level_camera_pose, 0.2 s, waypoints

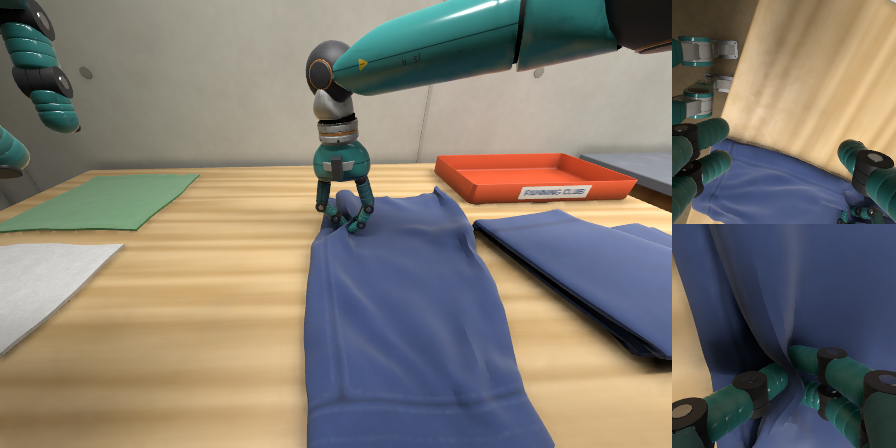R 20 241 388, 10 99 -1, 98 -10 -16, 0, tips 0 -6 142, 12 9 145, -12 10 145. L -163 23 135, 0 100 0, -39 0 92, 69, tips 0 44 146, 12 -43 147, -12 -42 146. Base. Head -20 32. Camera 265, 0 53 85, 100 0 0
R505560347510599499598490484000t500500500i500500500m500500500 L459506284500600500461500592069t500500500i500500500m500500500 B500500500 E500500

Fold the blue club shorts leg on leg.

R504559347510599499598490484000t500522486i500480490m500480491 L459506284500600500461500592070
